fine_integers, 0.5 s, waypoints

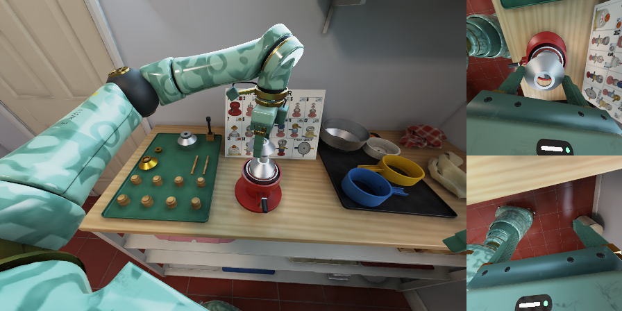R 400 -341 216, 0 0 -100, 37 -93 0, 110. L 490 89 237, -1 1 -100, 100 0 -1, 76. Base. Head 23 43. Camera 147 31 508, 67 28 -68, 39 -92 0
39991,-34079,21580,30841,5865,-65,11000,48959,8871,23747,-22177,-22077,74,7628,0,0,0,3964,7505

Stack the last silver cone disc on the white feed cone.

39980,-34056,21589,30850,5867,-59,11000,49892,7699,19342,-22257,-22154,14,7028,10,19,-4,3958,7504
